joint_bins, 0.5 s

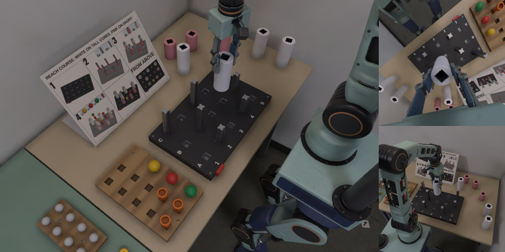R joints -2 4 -6 119 0 58 15, 398 -32 291, -1 -1 -100, 33 94 -1, 50. Torso joints 400. Camera 84 574 929, 33 -46 -82, -80 -59 0

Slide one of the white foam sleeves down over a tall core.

101 136 148 120 127 127 204 75 128
